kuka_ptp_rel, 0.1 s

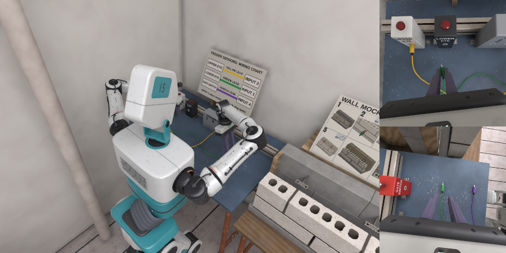R joints 112 12 -110 84 -73 94 -22, 473 -100 116, -1 -29 -96, -100 3 0, 35. L joints 113 63 -116 101 88 -71 45, 526 365 82, 29 3 -96, 14 -99 1, 13. Torso joints 305. Base. Camera -391 -615 1130, 55 52 -66, 69 -72 0

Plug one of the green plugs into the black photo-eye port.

L: PTP_REL {A1 -1.40, A2 -1.83, A3 0.34, A4 -2.72, A5 0.45, A6 1.18, A7 -2.80}
L: GRIP(0.5)
